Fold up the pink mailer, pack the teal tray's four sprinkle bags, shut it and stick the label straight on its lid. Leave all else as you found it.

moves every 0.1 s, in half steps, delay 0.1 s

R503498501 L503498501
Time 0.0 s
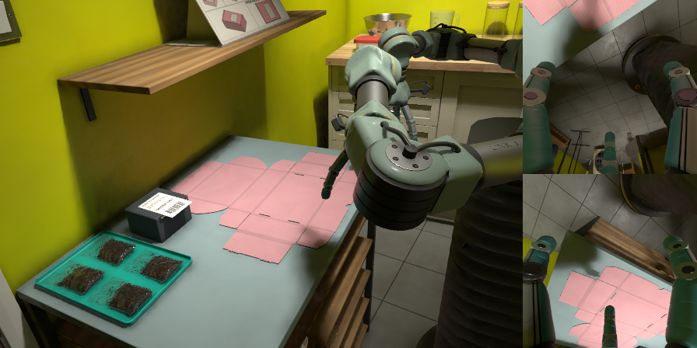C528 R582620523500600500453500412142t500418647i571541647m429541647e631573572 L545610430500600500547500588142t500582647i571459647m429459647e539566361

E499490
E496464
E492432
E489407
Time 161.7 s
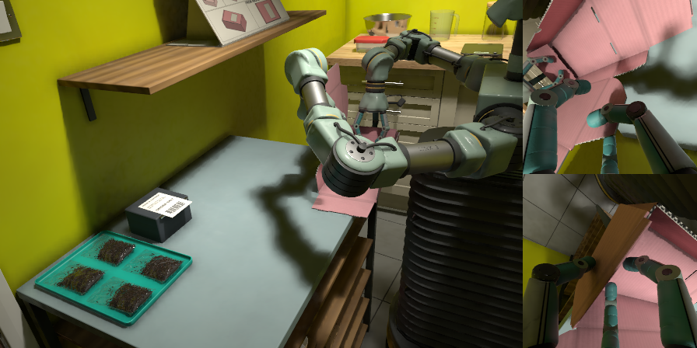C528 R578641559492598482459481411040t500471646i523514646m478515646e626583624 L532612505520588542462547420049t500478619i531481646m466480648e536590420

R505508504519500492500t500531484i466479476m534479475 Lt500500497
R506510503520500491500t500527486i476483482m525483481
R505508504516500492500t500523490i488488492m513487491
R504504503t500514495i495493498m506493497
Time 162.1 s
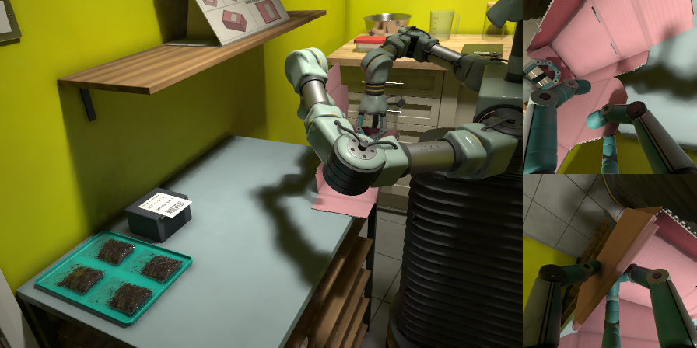C528 R579642560496600491458490410009t500480643i506507638m495507638e623580621 L532612505520588542462547420049t500478616i531481646m466480648e536589419

Rt500507498i501497502m499497501
Rt500502500i505500504m495499503 L503498501t500500501
Rt500501500i508501504m492501504
Rt500498501i509502504m491502504 Lt500500502
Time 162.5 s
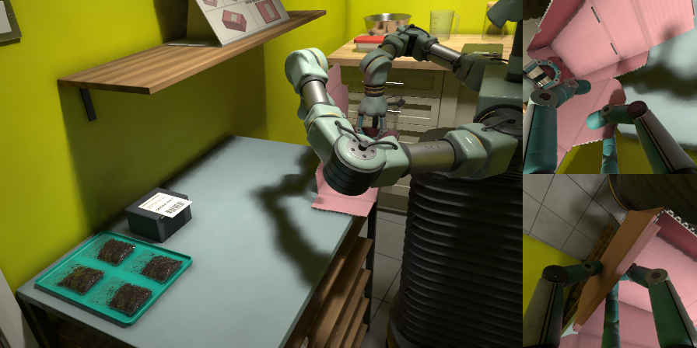C528 R579643560498600495458495409010t500481644i507507640m494507640e622578620 L532612505520588542462547420049t500478616i531481646m466480648e536589419

Ri508502503m492501503 Lt500500502
Rt500498500i507501502m493501502 Lt500501503
Rt500501501i503500502m497499502 Lt500500501
R503498501502500499500t500507498i495496498m505495498 Lt500500497
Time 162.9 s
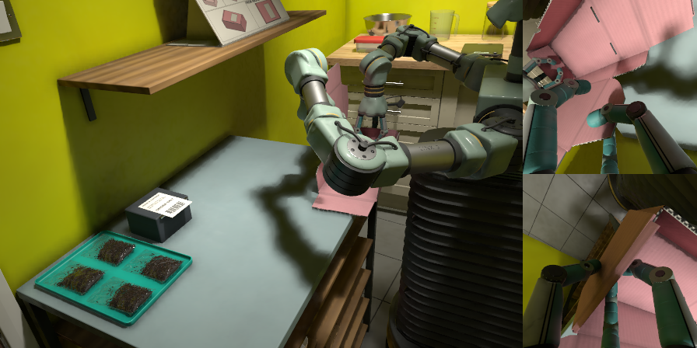C528 R579643560498600495458495409023t500478645i516511644m486511644e622579620 L532612505520588542462547420049t500479619i531481646m466480648e537589419

R504496503506500499500t500517493i482488490m518488490
R504496503510500497500t500527485i471482478m529481478
Rt500528483i473482477m528481476 Lt500500499
Rt500527483i476484479m524483478
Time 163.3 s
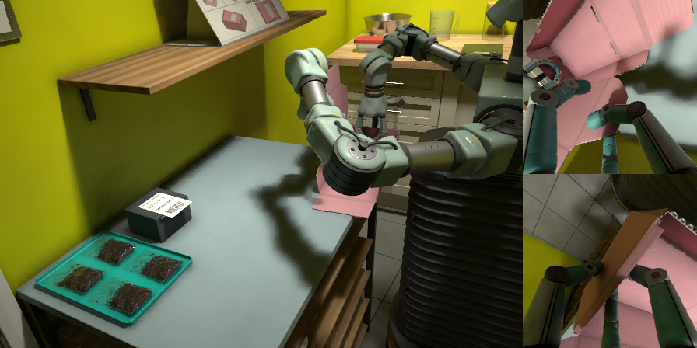C528 R579643561499600498458498409006t500484644i506506640m495507641e621577619 L532612505520588542462547420049t500479616i531481646m466480648e537589419

Rt500524485
R503496501500500500500 Lt500500501
hold
Lt500500502
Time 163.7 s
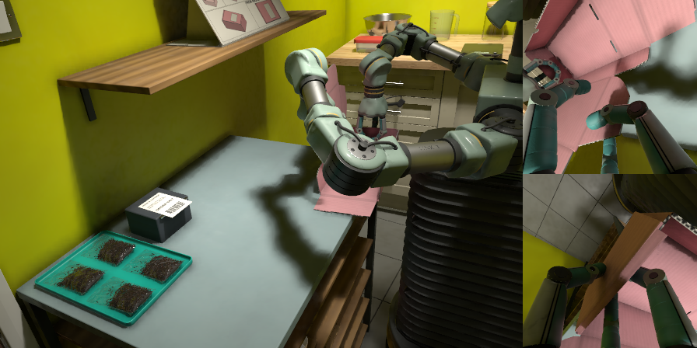C528 R579643561500600500458500409004t500487643i506506640m495506641e620577618 L532612505520588542462547420049t500478616i531481646m466480648e537589419

Lt500500502
Lt500500503
Lt500500501
Lt500500498
Lt500500497
R503498501
Lt500500499
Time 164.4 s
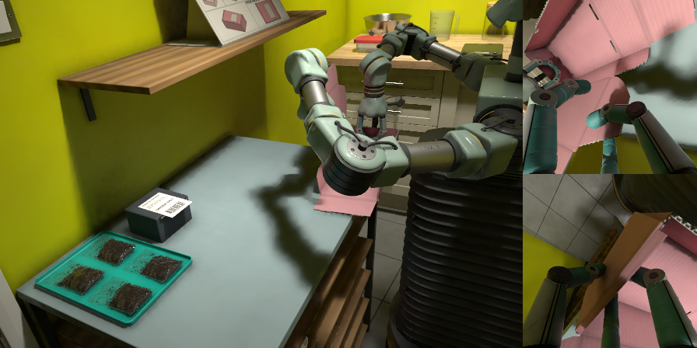C528 R579643561500600500458500409004t500487643i506505640m495506641e620577618 L532612505520588542462547420049t500478616i531481646m466480648e537589419

hold
R503498501
Ri475485478 Lt500500501
hold
R503498501 Lt500509510i491505500m511506499
L496496488t500543528i497502501m506504499
L486494473t500554527i506497501m497498499
L475494457t500555516i516491500m486492499
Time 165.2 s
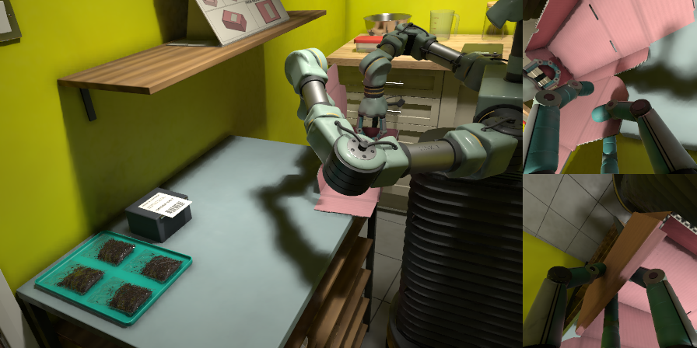C528 R579643561500600500458500409004t500487643i506506640m495506641e620577618 L532612505520588542462547420032t500492631i527484647m472483647e537589419

L468494447t500534504i516491499m484491499
L483496446t500519500i511494499
L504496452
R496498497 L537496455t500505499i502499500m498499500
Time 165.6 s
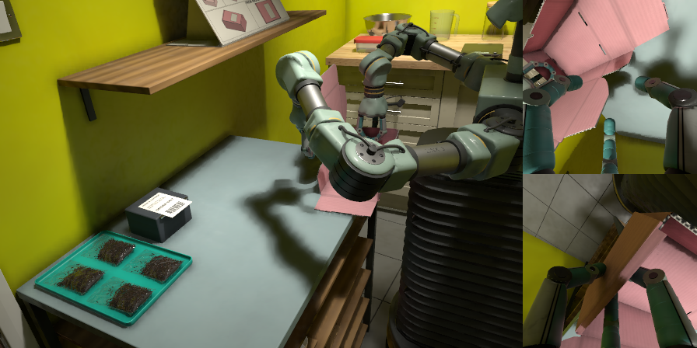C528 R579643561500600500458500409004t500487643i506506640m495506641e620577618 L527611496520588542462547420082t500547647i543475646m457475646e539589413

R489498492 L563496456t500502500
R477498487500502500500 L569498464500498504500
R468498483 L564500480497498508500
R462498479500504500500 L560504502498496513500
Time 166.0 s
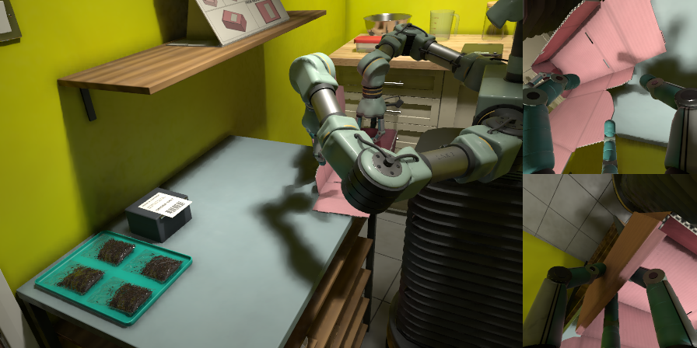C528 R576643559500600500457500410004t500487643i506506640m495506641e617577616 L537611488518589543462546420087t500552646i545474646m455474646e545590403

R462500479 L561506522497496515500
R460500480500504500500 L566510540499496516500
R460498480 L569514554499496516500
R460496480499504503500 L567518562499494514500
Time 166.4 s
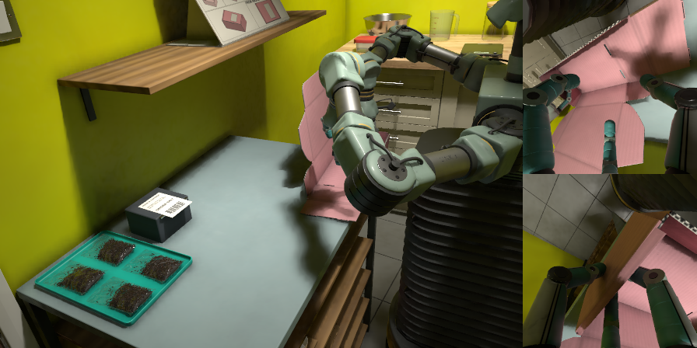C528 R570643556501600500456500410004t500487643i506506640m495506641e612577612 L546613490510590542460542418087t500552646i545474646m455474646e544590404

R462496479499504503500t500523486i474486477 L562520567497494515500
R462498479 L558520567498496513500
R458498477500504500500 L555518566498498510500
R458498477500504500500i477484479 L553518567
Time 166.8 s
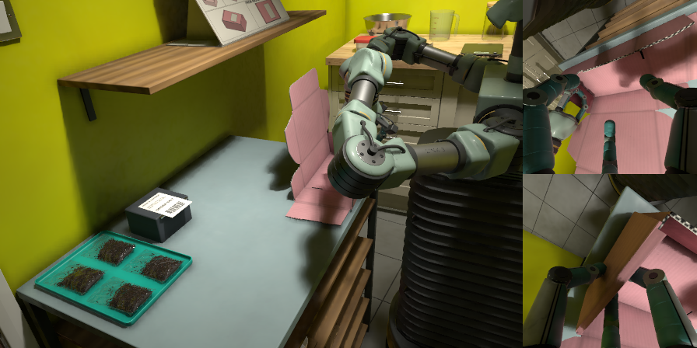C528 R561643552500600499454500411004t500487643i506506640m495506641e606577605 L558617503499592540459536416087t500552646i545474646m455474646e536587421

R460496476500504500500 L552516572
R466496479 L549514576501500502500
R474496484 L546514578
R486498491499502503500 L543516572
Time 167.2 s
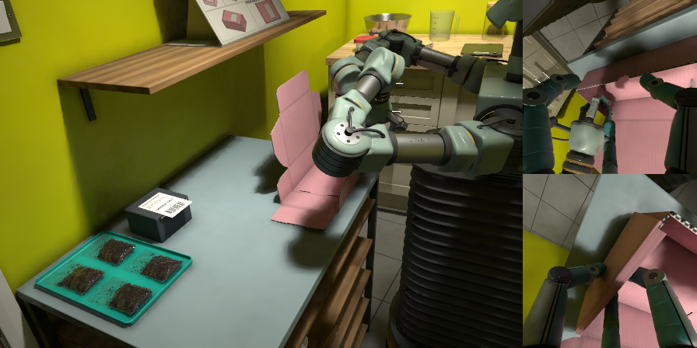C528 R554643548501600500452500412003t500487643i506506640m496506641e602578600 L565620515497592540459535416087t500552646i545474646m455474646e533586435

L538520564
L533526550
R503496501500500500500 L524534537e497516547
L516540521
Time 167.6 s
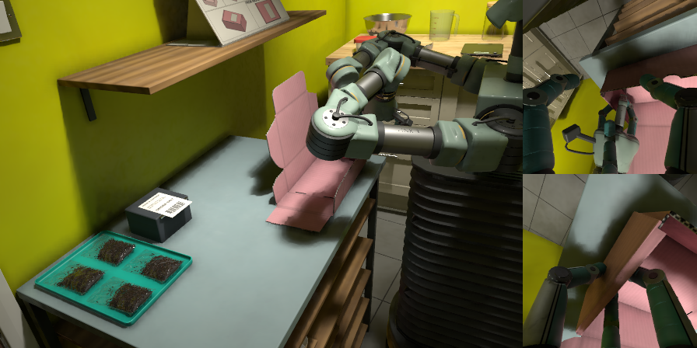C528 R552643547500600499451499413003t500487643i506506640m496506641e600578598 L573625527497592540459535416087t500552646i545474646m455474646e531587453

L509540509
L505528502
hold
L503502501
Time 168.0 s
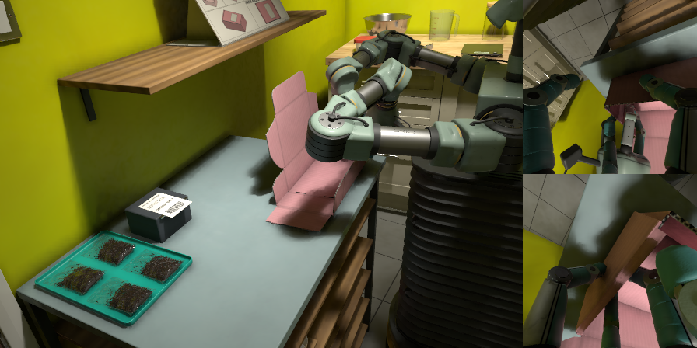C528 R552643547500600500451500413003t500487643i506506640m496506641e600578598 L574632529497591540458536416087t500552646i545474646m455474646e531590455

hold
hold
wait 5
L503506501
L503516501e496526502
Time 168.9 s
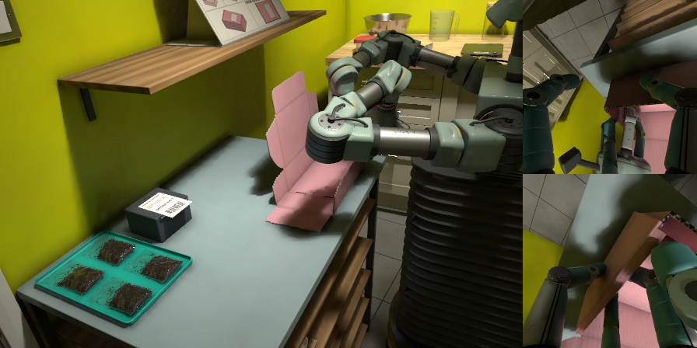C528 R552643547500600500451500413003t500487643i506506640m496506641e600578598 L574632529497591540458536416087t500552646i545474646m455474646e531590455

L503520501
L502518499e496540502
R502498499 L504516498
L504514498
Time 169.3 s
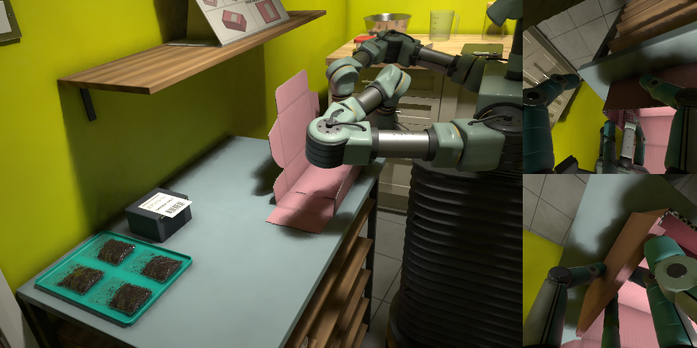C528 R552643547500600500451500413003t500487643i506506641m496506641e600577598 L574635530497591541458536416087t500552646i545474646m455474646e530594456

L504510500e499520503
Lm501502501
hold
Lm502504502
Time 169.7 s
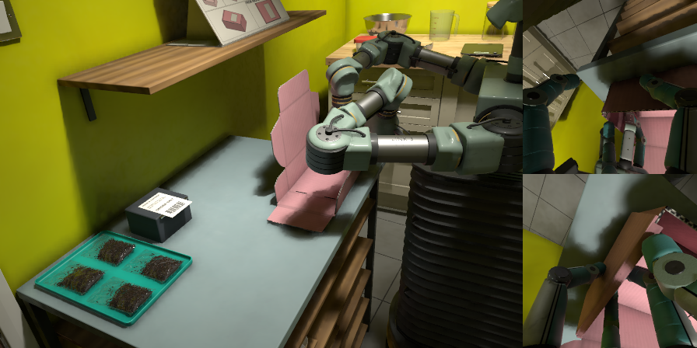C528 R552644547500600500451500413003t500486644i506505641m496506641e600578598 L574636529496591542458537417089t500552646i545474646m453471645e530598456

Lm502505502
L503508501
R503498501 L503512501m502505502
R503500501 L503516501m502506501e498526505
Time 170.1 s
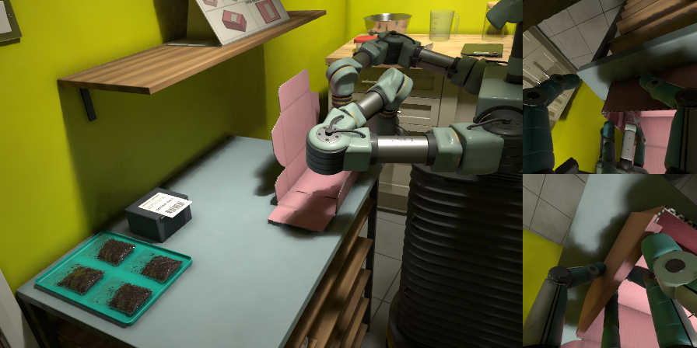C528 R552644547500600500452500413003t500486644i506505641m496506641e600578598 L574636529496590543458537417089t500552646i545474646m454472646e530598456

R504500500 L503522501
L504526503m503507501e500536509
Rt501524485 Lm504508502
Lm504510502
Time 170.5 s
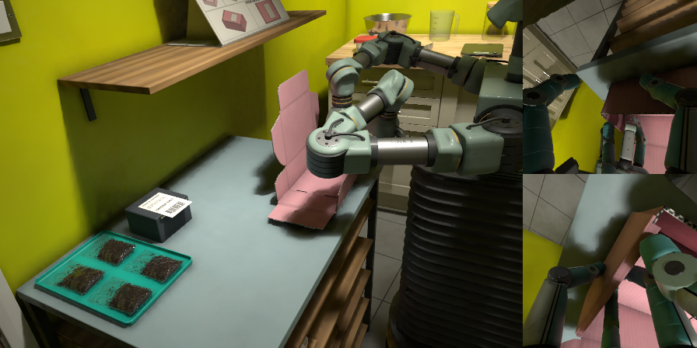C528 R552644547500600500451499413003t500486644i506505641m496506641e600578599 L574637530495589544457538418091t500552646i545474646m453469645e530601456

Lm505512502
Lm506513502
Lm506514503
L500520500m507515503
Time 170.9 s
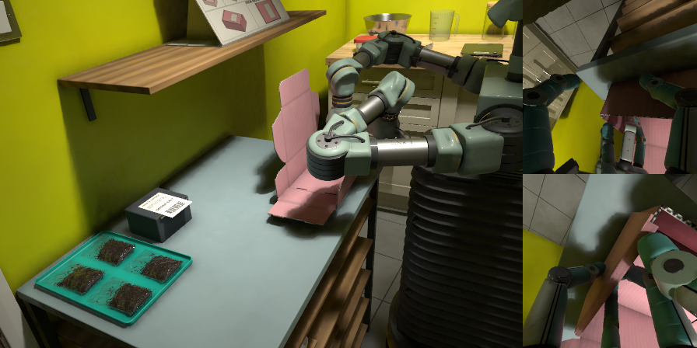C528 R552644547500600499451499413003t500486644i506505640m496506641e600578599 L574637530494589545457538418091t500552646i545474646m452469645e530602456

L498520496m507516502
L498522492m507517502
L498522492m508518502
Lm508519501
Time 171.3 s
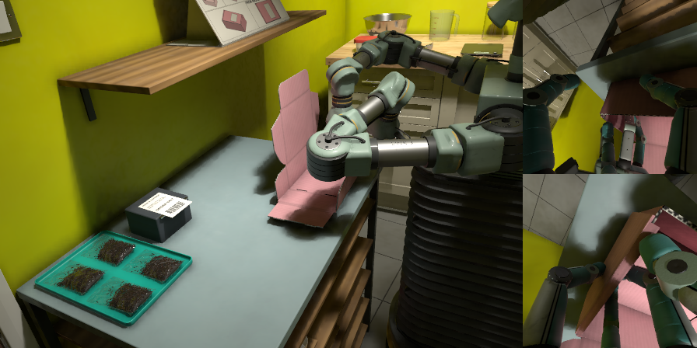C528 R552644547500600499451499413003t500486644i506505641m496506641e600578599 L574637529494589546457539419091t500552646i545474646m453469646e530602455

Lm509520501
Lm509521501
Lm509522501
Rt501521487i479486482m521484481
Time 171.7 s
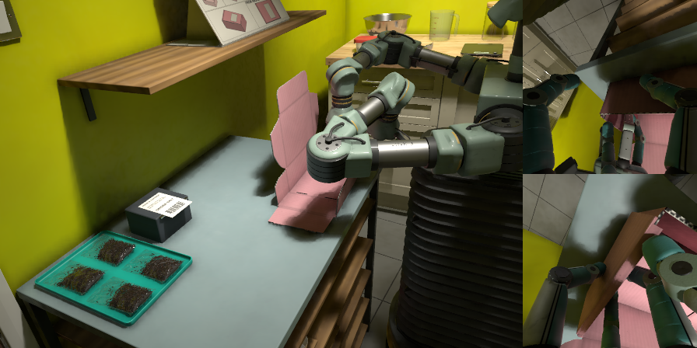C528 R552644547500600500452499413003t500487644i506505641m496506641e600578598 L574637529494589546457539419090t500552646i545474646m453469646e530602455

Rt501516491i485489488m515488487 Lm510523500
Rt501512494i489492493m511490492 Lm510523500
Rt501509495i492493495m507492494 Lm510524499
Rt500507497i495495497m505493496 Lm511524499
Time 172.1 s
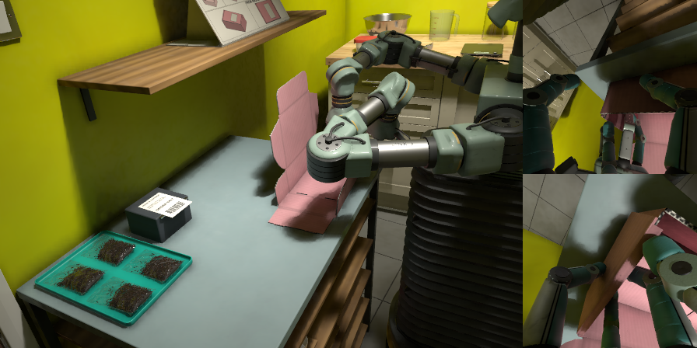C528 R552644547500600500452500413004t500486644i506506642m495506642e600578598 L574637529494589546456539419090t500552646i545474646m453471647e530602455

Rt500506497i496495497m504494497 Lm511524499
Rt500505498i497496498m503495498 Lm511524499
Rt500504498i498496498m502495497
Rt501506498i497495498m504494497 Lm512524499
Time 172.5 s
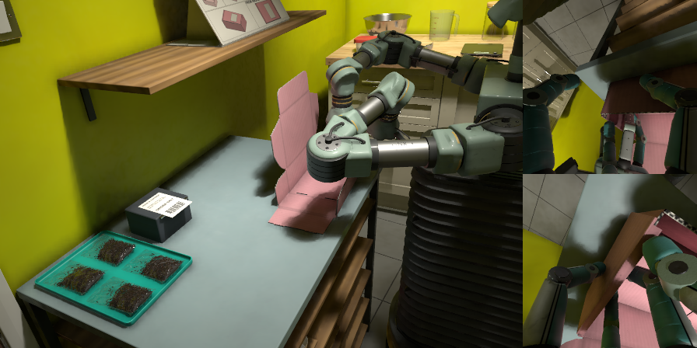C528 R552644547500600500452499413006t500486644i506506642m494507642e600578598 L574637529494589546456539419089t500552646i545474646m453472646e530602455

Ri497496498 Lm512524499
Ri498496498 Lm512525499
Ri497496498 Lm513525499
Rm504494497
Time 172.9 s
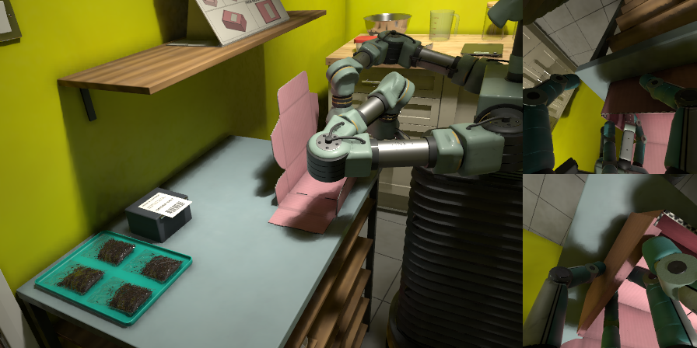C528 R552644547500600500452499413006t500486645i507507643m494507643e600578598 L574637529494589546456539419089t500552646i545474646m453473646e530602455

Ri498496498 L501528497
L501534497m513525498
L503536496m513525498
L503534496
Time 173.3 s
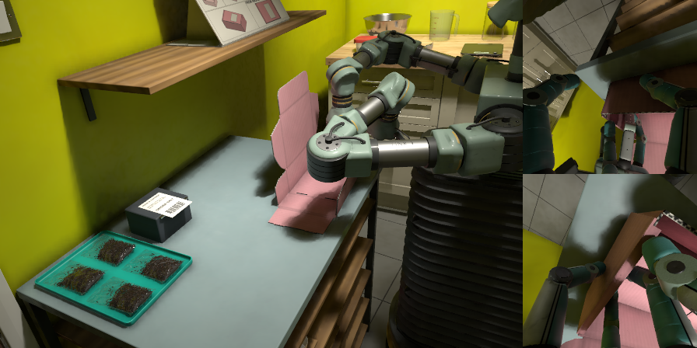C528 R552644547500600500452499413006t500486645i507507643m494507643e600578598 L574637529494588546456539419088t500552646i545474646m454473646e530602455

Lm514525498
hold
hold
L503512496
L503494496m515526498
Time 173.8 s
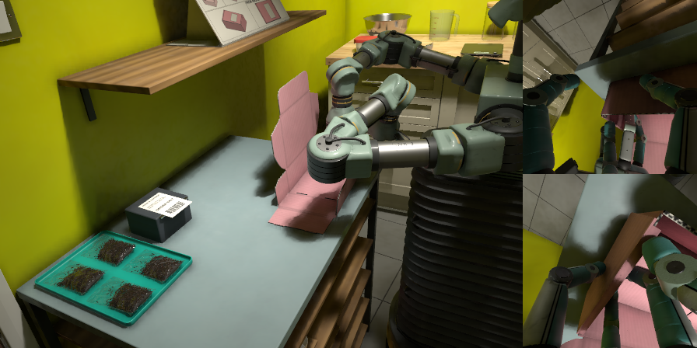C528 R552644547500600500452499413006t500486645i507507643m494507643e600578598 L574637529493588547456540420089t500552646i545474646m454473646e530603455

L501476497m515526498
L501464497m512515499
L499452494m493489501
L498458488m488482502
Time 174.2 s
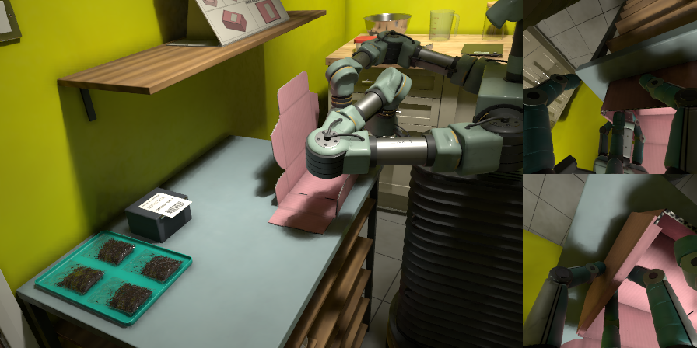C528 R552644547500600499451500413006t500486645i507506643m495507643e600578598 L573633529496591541458536417075t500552646i545474646m466496645e530598456

L499474489m489483501
Lm495488500
L502496499
Ri497497499m503495498
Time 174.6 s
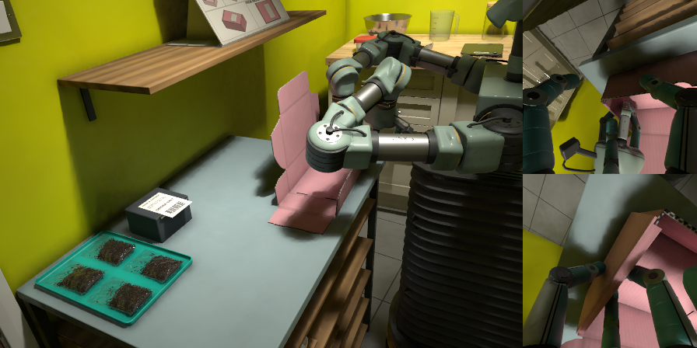C528 R552644547500600500451500413006t500486645i507506643m495507643e600578598 L573629527497591541458536416086t500552646i545474646m456477647e530596455

hold
Rt500504498i498498499m502496498
R501500502t500501499i499499499m501499499
R501498502t500499500i501500500m499500500
Rt500498500i502501500m498501500
Rt500497500i503501500m497501500
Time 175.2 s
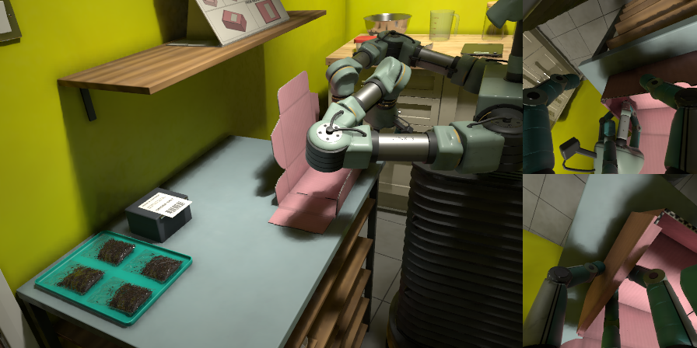C528 R552644547500600499451500413009t500484645i508507643m494508643e600578598 L573629527497591540458536416087t500552646i545474646m455474647e530596455

Rt500496500i504502500m496502500
Rt500492501i510504502m488505502
Ri510504503m488504503
Ri508503503m490503503
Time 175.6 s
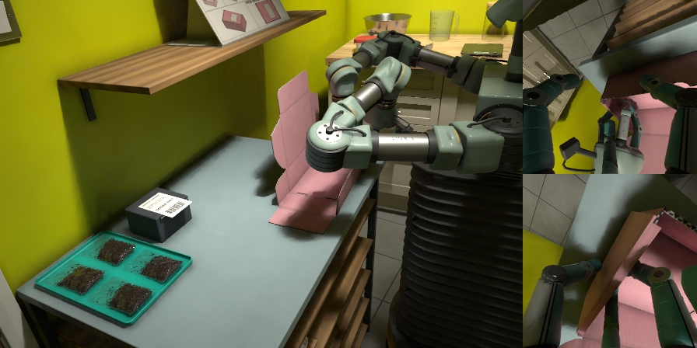C528 R552644547500600499451500413023t500477646i515510644m486511644e600578598 L573629527497591540458536416087t500552646i545474646m455474647e530596455

Ri505502502m494501502
Rt500504500i498498501m501498501 L501496497t500496500i496502500m504502500
Rm503497500 L497492486t500495500i496503500
Rt500504500i496497500m504497500 L490488469t500495500i496503500m504502500
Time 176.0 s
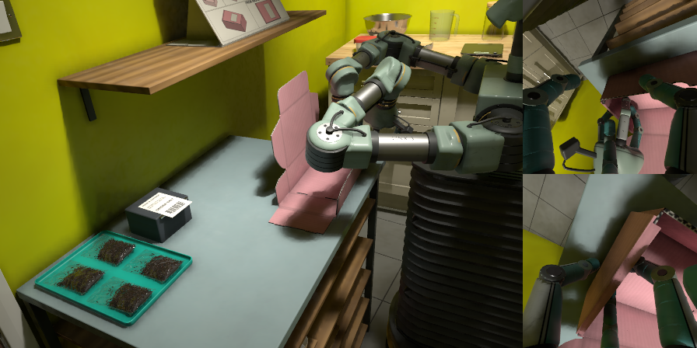C528 R552644547500600499451500413030t500477646i519511647m480512647e600578598 L573629527497591540458536416084t500550646i543475646m457475647e530596455

Rt500504500i495497500m504497500 L484482448t500495500i496503500m504503500
Rt500504500i495497500m504498500 L479480430t500495500i496502500m504503500
Rt500504500i495497500m504498500 L475482423t500495500i495502500m504503500
Rt500504501i495497500m505497500 L474486421502500499500t500495500i496502500m504502500
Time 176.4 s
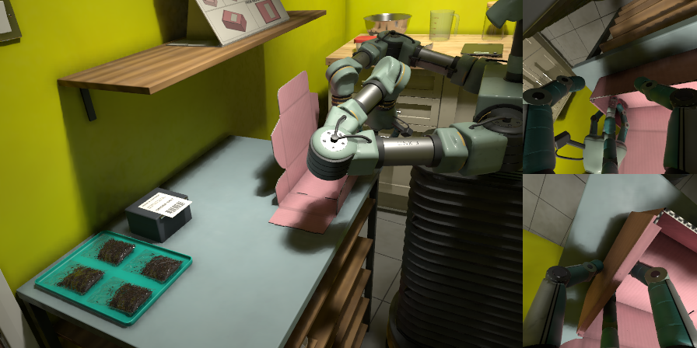C528 R552644547500600499451500413017t500483646i513508647m485509647e600578599 L568626515497591541458536416071t500543647i538478646m462478647e531595440

Rt500504501i495497500 L471490420505500493500t500495500i496502500m505502500
Rt500499500i499499500m505497500 L470496418511498487500t500495500i496502500m505502500
Ri500500499m505496499 L469504415517498482500t500495500i496502500m504502500
Rm506496499 L470510414521498480500t500495500i496503500m504503500
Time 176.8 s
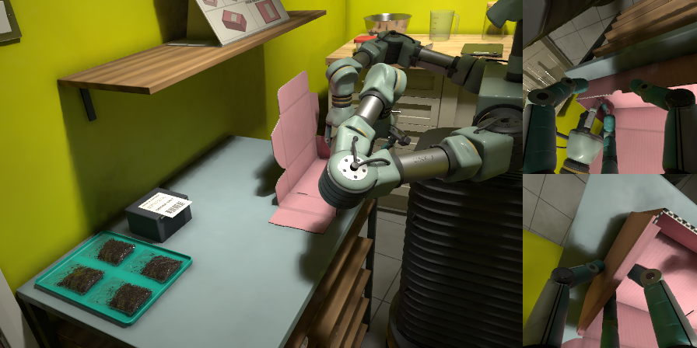C528 R552644547500600499451500413013t500482647i511507647m489507648e600578598 L563625501503589546462544419059t500537647i533481647m467481647e537602415

Rm506496499 L470516414522498477500t500495500i496503500m504503500
Rm506496499 L471520416524498476500t500495500i496503500m504503500
Rt500506498i495497498m506495496 L470522418524498476500t500495500i496502500m505502500
Rt500514494i485491491m515490489 L472522422523498479500t500495500i496502500m505502500
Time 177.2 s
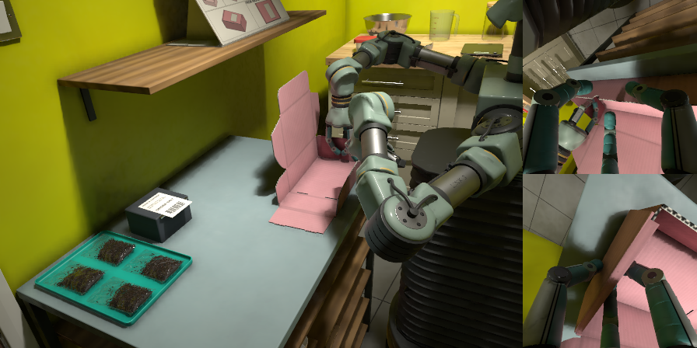C528 R552644547500600500451500413011t500481647i511507646m493505648e600578599 L558628487513581557469558425049t500531647i529484647m471484647e551607393

Rt500521489i477487484m522486481 L475526427520496483500t500495500i496502500m505502500
Rt500521488i478487483m523485480 L479532434515496485500t500495500i496502500m504503500e587456438
R503500501t500521488i478487483 L482546437509498491500t500495500i496502500m504503500
R504502500m523485481 L485554442t500495500i496502500m504503500
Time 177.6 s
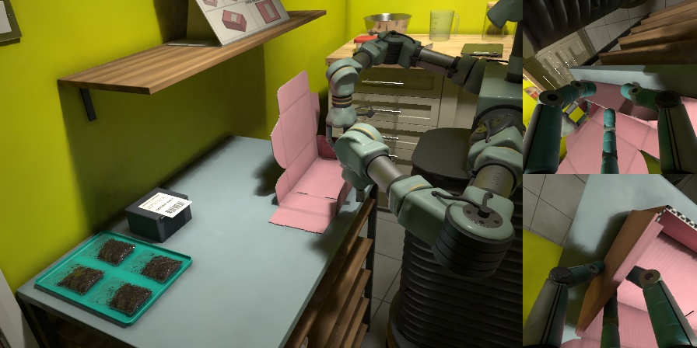C528 R552644547500600500451500413004t500485646i506504644m496504645e601579599 L553635473521571567478570432036t500524647i524486647m477487647e575598373

Rt500520489 L489552454t500495500i496502500m505503500
L494542467t500495500i496502500m505503500
R503500501 L500524482t500495500i496502500m505503500
Lt500495500i496502500m505503500
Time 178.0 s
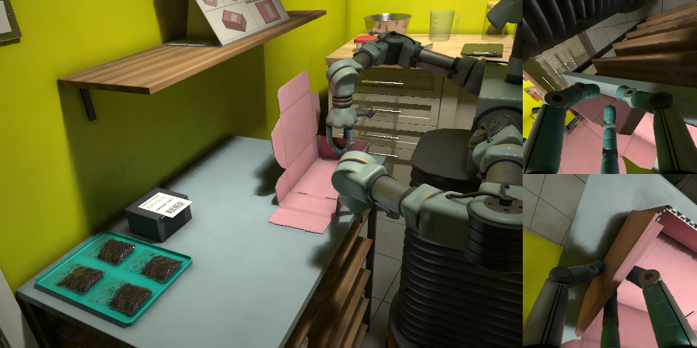C528 R552644547500600500451500413003t500485646i506504644m496504645e601579599 L551643467522571567478571433025t500518647i520488647m482490647e579594370

Lt500495500i496503500m505503500
Lt500495500i496503500m505503500
Lt500495500i496503500m505503500
Lt500495500i495502500m505503500
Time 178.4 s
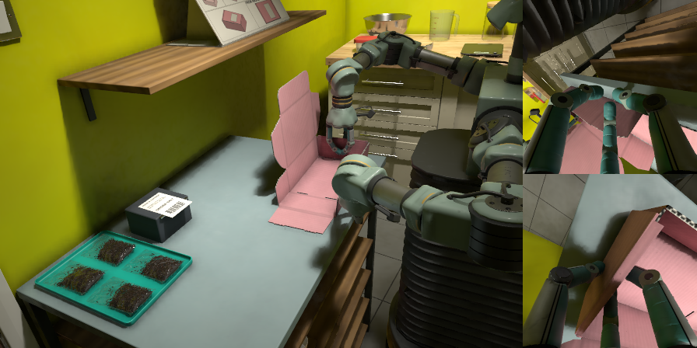C528 R552644547500600500451500413003t500485646i506504644m496504645e601579599 L551644466522571567478571433013t500512647i515491647m488493647e580594370

Lt500495500i495502500m505503500
Lt500495500i495502500m505503500
R503502501 L499498503t500496500i495503500m505503499
R503506501 L490498507i495503500
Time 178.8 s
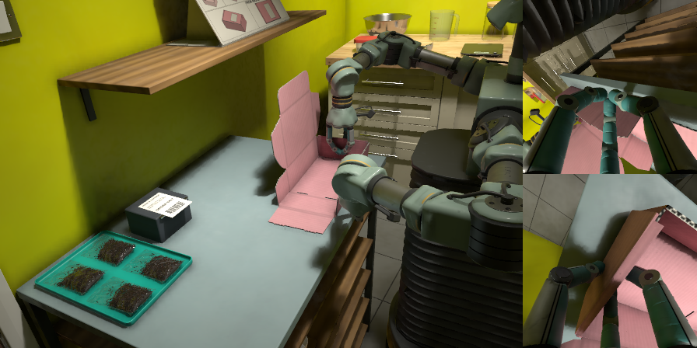C528 R552644547500600500451500413003t500485646i506504644m496504645e601579599 L551643466522571567478571433001t500506647i509494647m493495648e580594370

R501508502 L477498512500502500500i495503499
L464496517500504500500t500497498i497502498m504503497
L451494519500506500500t500490495i490506494m512508493
L444492518500508500500t500483490i481511486m521513485
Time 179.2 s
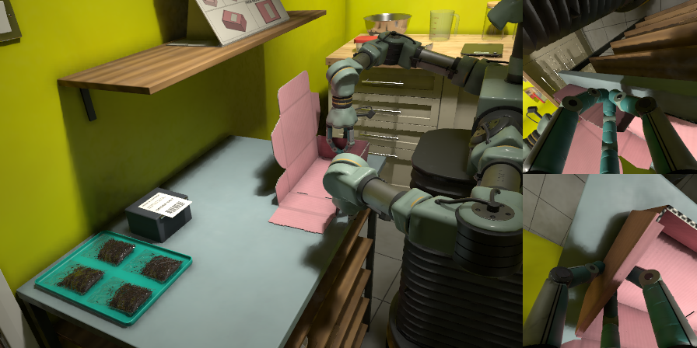C528 R552644547500600500451500413003t500485646i506504644m496504645e600579599 L547643468523571567477571433000t500506647i507495647m493496648e576597372

L443494521500508500500t500477485i474515479m528517477
L445496529500508500500i475515479
L452498541498508501500e439544551
L458496549499508503500
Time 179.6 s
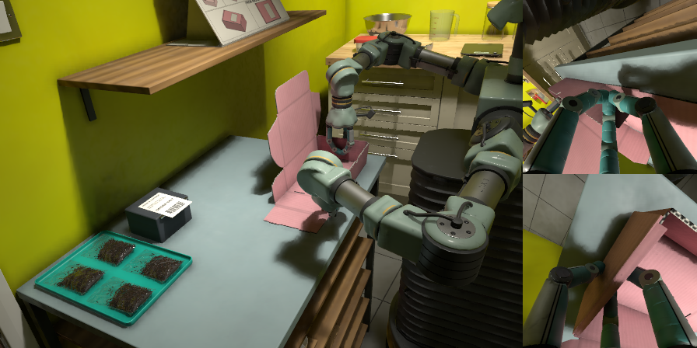C528 R552644547500600500451500413003t500485646i506504644m496504645e600579599 L535643473527571566474571435000t500505647i506496646m495496647e563609381

L467494554499510503500
L477492555500510500500
L488492558500514500500
L497492558500520500500
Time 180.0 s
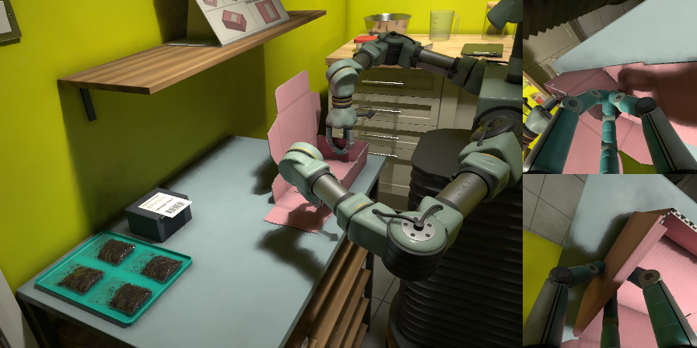C528 R552644547500600500451500413003t500485646i506504644m496504645e600579599 L531642482530571564470571436000t500505647i506496646m495496647e556613388

L506496558500528500500
L513498554500534500500
L521500552500538500500
L527500547500540500500
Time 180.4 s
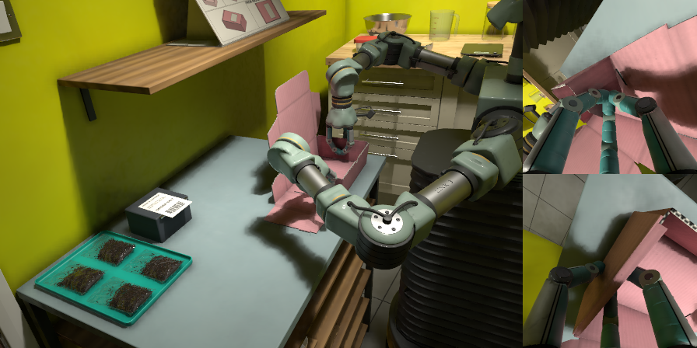C528 R552644547500600500451500413003t500485646i506504644m496504645e600579599 L532642491541571557459571443000t500505647i506496646m495496647e547616400

L531500542500534500500
L532498531498522501500
L526498520
L518498509
